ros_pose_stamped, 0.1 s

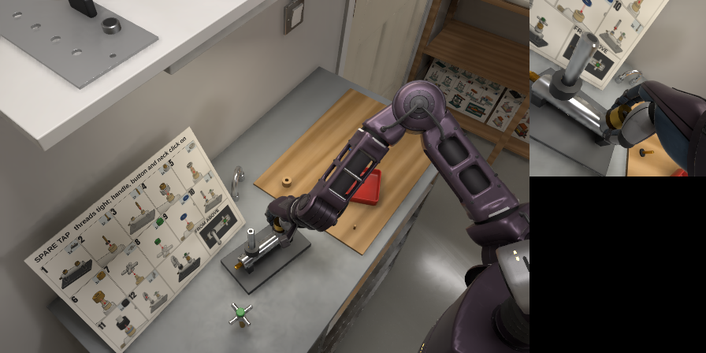R 500 -56 86, -1 0 -100, 97 -24 0, 29, tips 13 19 104, 20 61 105, 6 60 105, -8 34 52, -17 34 47. Base. Camera 193 365 965, 39 -47 -79, -78 -63 -1
pose: {position: {x: 0.4998, y: -0.0563, z: 0.0864}, orientation: {x: -0.787, y: -0.617, z: 0.003, w: 0.001}}
gripper: {position: 0.0290}
thumb: {thumb_x: 0.0128, thumb_y: 0.0187, thumb_z: 0.1043}
index: {index_x: 0.0195, index_y: 0.0606, index_z: 0.1054}
middle: {middle_x: 0.0055, middle_y: 0.0600, middle_z: 0.1047}
ring: {ring_x: -0.0081, ring_y: 0.0336, ring_z: 0.0521}
little: {little_x: -0.0174, little_y: 0.0336, little_z: 0.0469}
base: {forward: 0.0000, left: 0.0000, turn_left: 0.000}

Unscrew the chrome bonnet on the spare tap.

pose: {position: {x: 0.5009, y: -0.0565, z: 0.0858}, orientation: {x: -0.617, y: -0.787, z: 0.002, w: 0.001}}
gripper: {position: 0.0143}
thumb: {thumb_x: 0.0157, thumb_y: 0.0474, thumb_z: 0.0944}
index: {index_x: 0.0177, index_y: 0.0441, index_z: 0.1012}
middle: {middle_x: 0.0052, middle_y: 0.0456, middle_z: 0.0998}
ring: {ring_x: -0.0081, ring_y: 0.0336, ring_z: 0.0506}
little: {little_x: -0.0175, little_y: 0.0331, little_z: 0.0455}
